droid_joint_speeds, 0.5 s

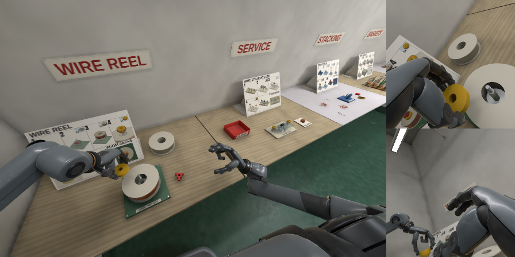R joints -10 65 -39 104 17 66 79, 399 -198 201, -1 100 1, 71 0 70, 72, tips 17 2 124, 28 91 125, 6 91 124, -13 40 66. L joints 18 68 -19 120 -122 65 -157, 490 186 175, 0 1 -100, -94 34 1, 50, tips 16 -11 123, 26 -78 125, 6 -77 124, -13 -42 57. Torso joints 744. Base. Camera 130 -24 656, 71 -21 -67, -28 -96 0

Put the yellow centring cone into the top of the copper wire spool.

[0.00, 0.00, 0.00, -0.01, 0.00, 0.01, 0.00, 0.25, 0.000, 0.000, 0.000, 0.000, 0.000, 0.000, 0.000, 0.000, 0.000, 0.000, 0.000, 0.000, 0.01, -0.02, -0.02, 0.01, -0.03, 0.01, 0.03, 0.63, 0.000, 0.000, 0.000, 0.000, 0.000, 0.000, 0.000, 0.000, 0.000, 0.000, 0.000, 0.000, 0.000, 0.000, 0.000, 0.000]
